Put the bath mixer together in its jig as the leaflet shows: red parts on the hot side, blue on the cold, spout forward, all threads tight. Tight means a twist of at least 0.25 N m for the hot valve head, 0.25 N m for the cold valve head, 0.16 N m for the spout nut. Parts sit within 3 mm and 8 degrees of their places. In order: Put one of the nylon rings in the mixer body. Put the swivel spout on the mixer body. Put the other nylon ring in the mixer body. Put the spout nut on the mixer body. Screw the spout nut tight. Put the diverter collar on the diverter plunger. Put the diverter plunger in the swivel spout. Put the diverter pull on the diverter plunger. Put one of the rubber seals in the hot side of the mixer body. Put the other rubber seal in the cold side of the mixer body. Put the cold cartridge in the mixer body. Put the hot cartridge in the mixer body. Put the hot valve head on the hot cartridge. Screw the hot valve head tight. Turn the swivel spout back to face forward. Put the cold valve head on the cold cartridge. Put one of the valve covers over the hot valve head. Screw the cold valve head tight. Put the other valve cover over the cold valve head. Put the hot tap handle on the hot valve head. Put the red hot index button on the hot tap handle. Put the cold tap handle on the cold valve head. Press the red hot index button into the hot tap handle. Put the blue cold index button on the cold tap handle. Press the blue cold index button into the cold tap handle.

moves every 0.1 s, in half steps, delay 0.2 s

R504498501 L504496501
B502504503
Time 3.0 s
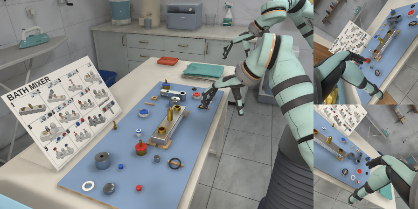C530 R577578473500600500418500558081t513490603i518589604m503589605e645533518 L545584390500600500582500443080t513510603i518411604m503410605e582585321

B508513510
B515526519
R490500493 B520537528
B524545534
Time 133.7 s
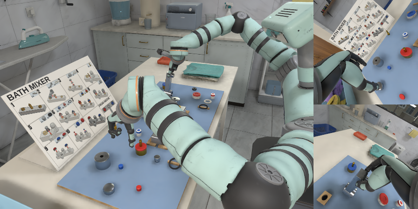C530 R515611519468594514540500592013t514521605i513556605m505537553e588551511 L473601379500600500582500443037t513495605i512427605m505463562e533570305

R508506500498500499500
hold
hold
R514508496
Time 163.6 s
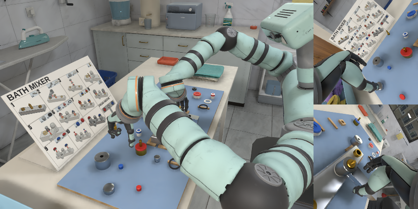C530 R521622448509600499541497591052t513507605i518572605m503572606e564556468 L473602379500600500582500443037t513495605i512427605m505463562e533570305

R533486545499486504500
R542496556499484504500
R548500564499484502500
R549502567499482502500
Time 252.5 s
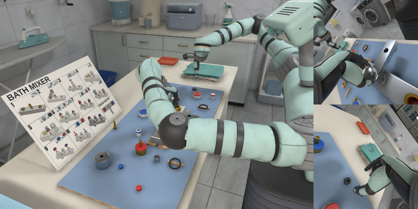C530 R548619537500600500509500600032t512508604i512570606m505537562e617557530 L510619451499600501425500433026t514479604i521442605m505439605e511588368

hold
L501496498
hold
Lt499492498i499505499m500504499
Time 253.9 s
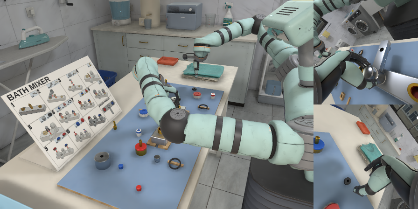C530 R548619537500600500509500600032t512508604i512570606m505537562e617557530 L509619451500600501416500446044t514488604i521432605m505431605e512588374

L503498497500444500500
L501498496500418500500
L503498497500410500500
L503496497502410501500
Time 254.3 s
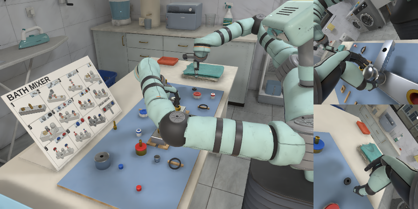C530 R548619537500600500509500600032t512508604i512570606m505537562e617557530 L510619451499600500429500430046t513490604i521431605m505432605e511588369

L502496499502412501500e502456459
L504496499502412499500
L504496499502412501500
L504496499500410500500
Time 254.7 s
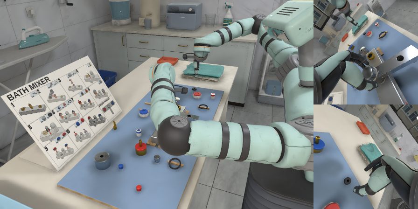C530 R548619536500600500509500600032t512508604i512570606m505537562e617557530 L510619451499600499489499401046t513490604i521431605m505432605e510581357

L502496501500410500500
L502496501500410500500
L502496501500410500500
L502496501499410502500
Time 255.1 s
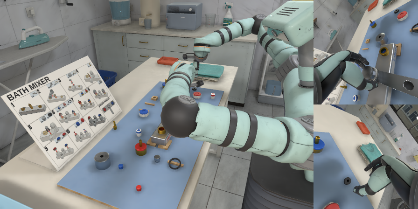C530 R548619537500600500509500600032t512508604i512570606m505537562e617557530 L511619452500600499561499421046t513490604i521431605m505432605e514566361

L502496501499410502500
L502496499499410502500
L501496498498410501500
L501496498498410499500
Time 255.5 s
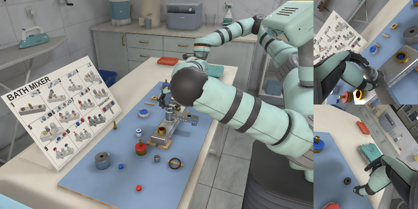C530 R548619537500600500509500600032t512508604i512570606m505537562e617557530 L511619453500600500595500470046t513490604i521431605m505432605e519557373

L501496498498412499500
L502496499498432501500
L502496499499468502500
L503496497500492500500
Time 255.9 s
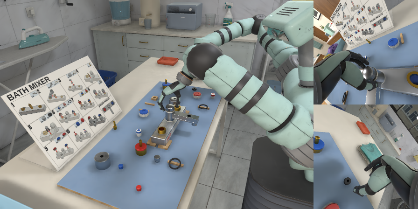C530 R548619537500600500509500600032t512508604i512570606m505537562e617557530 L510619454500600500591500542046t513490604i521431605m505432605e533549393

hold
hold
Lt500494500i499505500m500505500
hold
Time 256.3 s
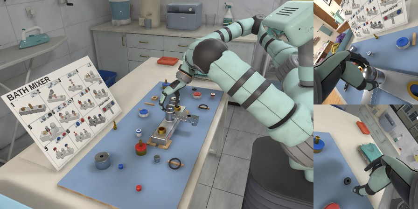C530 R548619537500600500509500600032t512508604i512570606m505537562e617557530 L510619454500600500587500550046t513490604i521431605m505432605e534549394

Li500505500m500505500
Lt500496500i500505500m500505500
Lt499496500i500505500m500505500
Li500505500m500499500
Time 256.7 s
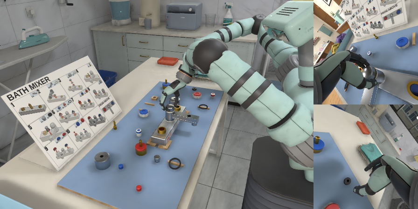C530 R548619537500600500509500600032t512508604i512570606m505537562e617557530 L510619454500600499587500550036t513485604i520436605m505436605e534549394

Lt500496500i500503500
Lt500497499m500503499
Lt501491498i499506498m500507498
Lt501488497i499508498m500509498
Lm500507498
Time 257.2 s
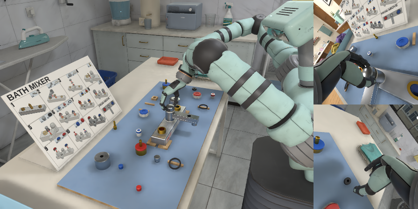C530 R548619537500600500509500600032t512508604i512570606m505537562e617557530 L510619454500600499587500550030t513481604i520439606m505438605e534549394

hold
L502496499500514500500
L503496497500540500500
L503496497500556500500t500488497i499508498m500507498
L503498497500562500500i499507498
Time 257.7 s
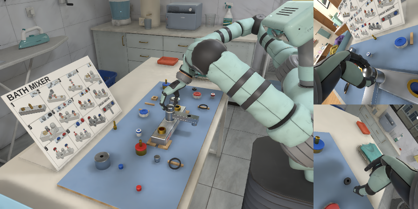C530 R548619537500600500509500600032t512508604i512570606m505537562e617557530 L510619454500600499593500537028t514480604i520441605m505439605e532549391

L504498495500562500500t500487497i499508498m500508498
L504498495501562498500t500485496i499509498m500509498
L501498496501562498500t500484496
L504498495502560499500m500509497
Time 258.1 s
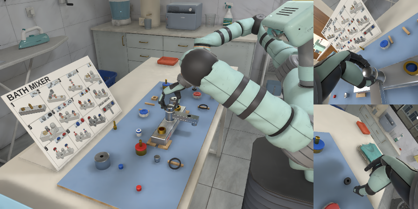C530 R548619537500600500509500600032t512508604i512570606m505537562e617557530 L511619453500600499600500490027t514480604i520441605m505439605e523553379

L504498495502560501500
L502498494500562500500
L502498494501562498500
L502498494501562498500
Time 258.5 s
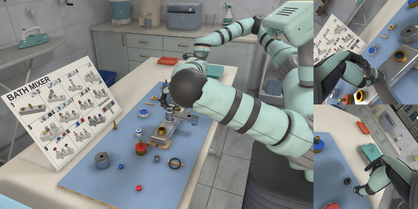C530 R548619537500600500509500600032t512508604i512570606m505537562e617557530 L511619453499600499587501451027t513480604i520441605m505439605e518559370

L502498494500562500500
L502498494500562500500
L499498496501562498500
L499498496501562498500
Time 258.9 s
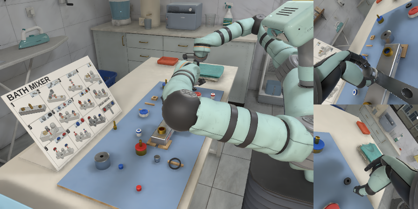C530 R548619537500600500509500600032t512508604i512570606m505537562e617557530 L511619452499600499555500417027t513480604i520441605m505439605e513568360

L499498496501560498500
L499498496501560498500
L499498496501562498500
L499498498500562500500
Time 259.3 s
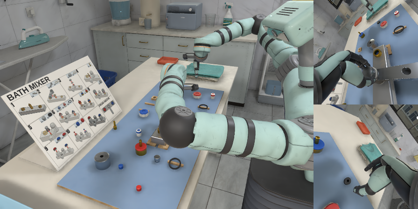C530 R548619537500600500509500600032t512508604i512570606m505537562e617557530 L511619451499600500511500401027t514480604i520441605m505439605e511576355

L499498498500562500500
L499498498501562498500
L499498498499562498500
L499498498498562499500t498485496
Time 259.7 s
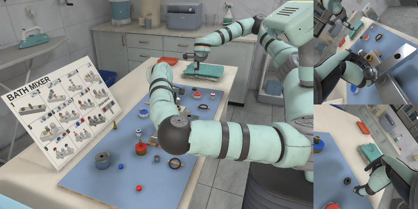C530 R548619537500600500509500600032t512508604i512570606m505537562e617557530 L510619451499600500465500406027t514479604i520441605m505439605e510583358

L501498498500562500500
L501498498500562500500
L501498498500548500500
L500498500500522500500
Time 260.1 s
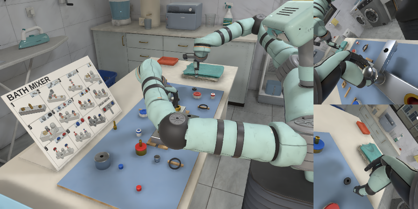C530 R548619537500600500509500600032t512508604i512570606m505537562e617557530 L510619451499600501426500433027t514479604i520441605m505439605e511588368

L501498498498506499500
hold
hold
Lt499492498i499505499m500505499
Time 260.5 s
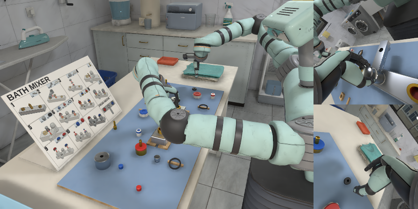C530 R548619536500600500509500600032t512508604i512570606m505537562e617557530 L509619451500600501416500446027t513479604i520441605m505439605e512588374

Lt500499500i500501500m500501500
Lt500501500i500499500m500499500
Lt500501500i500498500m500498500
Lt500502500i500498500m500498500
Lt500503500i500498500m500498500
Lt499508500i499492500m500494500
Li499493500m500495500
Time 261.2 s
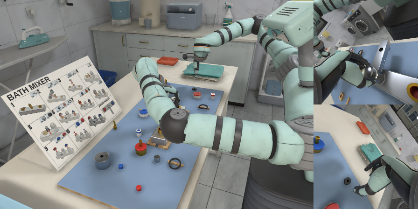C530 R548619537500600500509500600032t512508604i512570606m505537562e617557530 L509619451500600500416500446032t514482604i521438605m505437605e512588374

Lm500497500
Li500499500
hold
hold
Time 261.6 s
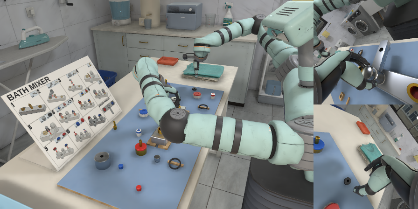C530 R548619537500600500509500600032t512508604i512570606m505537562e617557530 L509619451500600500416500446045t513489604i520431605m505431605e512588374

L502496499500480500500
L502496499500442500500
L501498496500418500500
L502498494502412501500e493480433
L503496497502412501500
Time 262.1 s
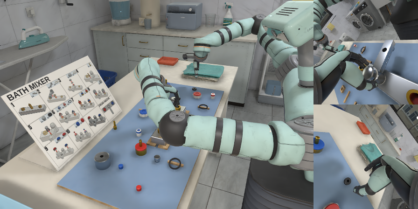C530 R548619537500600500509500600032t512508604i512570606m505537562e617557530 L510619451500600500429499430045t513489604i520431605m505431605e511588369

L502496499502410501500
L502496499502410501500
L504496499502412501500
L504496499502412501500
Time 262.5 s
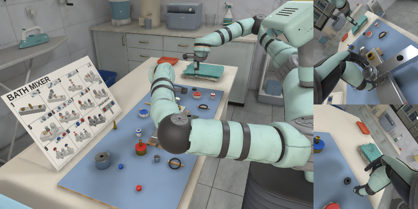C530 R548619536500600500509500600032t512508604i512570606m505537562e617557530 L510619451499600499489499401045t513489604i520431605m505431605e510580356

L504496499500410500500
L504496499500410500500
L502496501500412500500
L502496501499410502500
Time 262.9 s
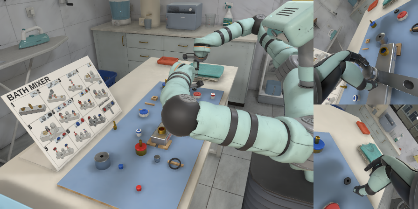C530 R548619537500600500509500600032t512508604i512570606m505537562e617557530 L511619452500600499554499416045t513489604i520431605m505431605e513568358

L502496501499410502500
L500496500499410502500
L501496498498410501500
L502496499498410499500
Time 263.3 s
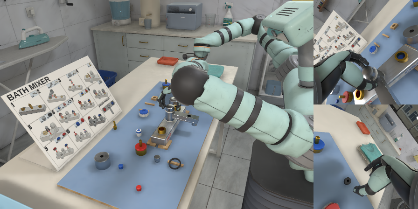C530 R548619537500600500509500600032t512508604i512570606m505537562e617557530 L511619453500600500595500469045t513489604i520431605m505431605e520556373

L502496499498410499500
L502496499498430501500
L502496499499468502500
hold
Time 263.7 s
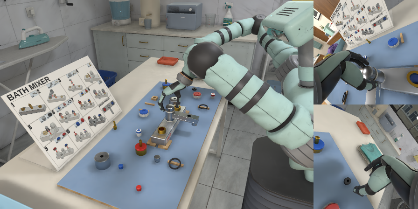C530 R548619537500600500509500600032t512508604i512570606m505537562e617557530 L510619453500600500593500537045t513489604i520431605m505431605e531549391

hold
hold
hold
Lt500497500i500503500m500503500
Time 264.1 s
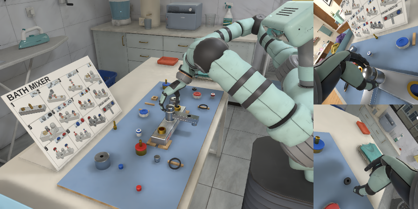C530 R548619537500600500509500600032t512508604i512570606m505537562e617557530 L510619453500600500587500550045t513489604i520431605m505431605e534548394

Lt500495500i500505500m500505500
Lt500495500i500505500m500505500
Lt500496500i500505500m500505500
Lt500496500i500505500m500505500
